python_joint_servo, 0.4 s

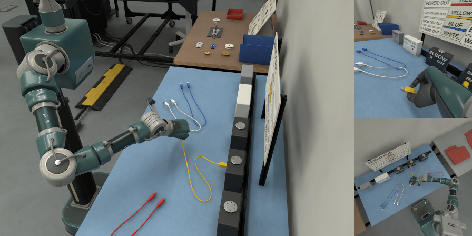R joints 44 47 -62 108 69 -43 27, 484 -10 74, -21 44 -87, 86 51 5, 1, tips 16 36 124, 16 59 126, 7 44 64, -10 41 57, -22 41 52. Torso joints 707. Base. Camera 716 -843 845, -21 75 -63, 97 24 -3
arm.servo_j([0.762, 0.827, -1.082, 1.891, 1.207, -0.758, 0.472])
arm.gripper.move(0.001)
arm.move_thumb(0.016, 0.036, 0.124)
arm.move_index(0.016, 0.059, 0.126)
arm.move_middle(0.007, 0.044, 0.064)
arm.move_ring(-0.010, 0.041, 0.057)
arm.move_little(-0.022, 0.041, 0.052)
torso.move(0.707)
base.move(0.000, 0.000, 0.000)

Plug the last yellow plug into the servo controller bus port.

arm.servo_j([0.764, 0.825, -1.082, 1.890, 1.207, -0.760, 0.472])
arm.gripper.move(0.000)
arm.move_thumb(0.016, 0.047, 0.120)
arm.move_index(0.018, 0.047, 0.122)
arm.move_middle(0.007, 0.045, 0.062)
arm.move_ring(-0.010, 0.042, 0.056)
arm.move_little(-0.022, 0.042, 0.051)
base.move(0.000, 0.005, 0.000)
